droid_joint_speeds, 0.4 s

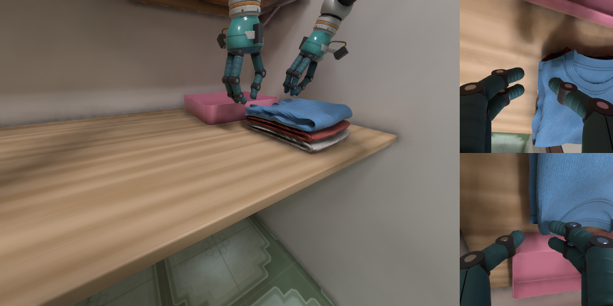R joints 111 36 -68 23 100 -84 -122, 725 -182 896, 10 29 -95, -68 72 15, 29, tips 0 -23 145, 12 23 146, -12 22 146. L joints 136 29 -114 65 -53 64 4, 599 -24 897, 7 -8 -99, 67 -73 11, 29, tips 0 24 145, 12 -23 147, -12 -22 147. Torso joints 398. Base. Head 2 28. Camera 189 3 952, 88 3 -47, 3 -100 0

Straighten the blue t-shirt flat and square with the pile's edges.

[0.00, 0.33, 0.01, 0.60, -0.03, -0.11, 0.32, 0.77, 0.000, 0.000, 0.000, 0.000, 0.000, 0.000, 0.000, 0.000, 0.000, 0.16, 0.03, -0.03, 0.13, 0.08, -0.02, 0.09, 0.77, 0.000, 0.000, 0.000, 0.000, 0.000, 0.000, 0.000, 0.000, 0.000, 0.004, 0.000, 0.000, 0.000, 0.00, 0.00]
